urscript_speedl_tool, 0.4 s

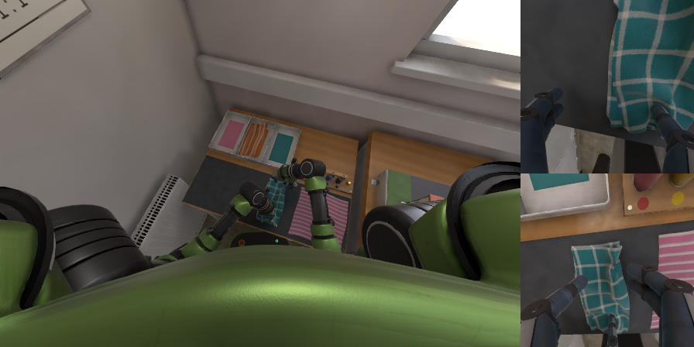R 113 794 301, -5 100 2, 94 6 -34, 53, tips 0 -35 146, 12 34 147, -12 34 147. L -8 846 182, -19 98 6, 92 20 -34, 119, tips 0 68 146, 12 -67 147, -12 -68 146. Base. Head -3 66. Camera 877, 0 91 41, 100 0 0

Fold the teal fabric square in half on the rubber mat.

speedl(in_tool([0.000, 0.000, 0.000, 0.00, 0.00, 0.00]), a=5) # right
rq_move(148) # right
set_thumb([0.000, 0.000, 0.000]) # right
set_index([0.000, 0.000, 0.000]) # right
set_middle([0.000, 0.000, 0.000]) # right
speedl(in_tool([0.002, -0.044, -0.058, 0.00, 0.00, 0.00]), a=5) # left
rq_move(13) # left
set_thumb([0.000, 0.000, 0.000]) # left
set_index([0.000, 0.000, 0.000]) # left
set_middle([0.000, 0.000, 0.000]) # left
set_base([0.000, 0.000, 0.000])
set_head([0.00, 0.00])
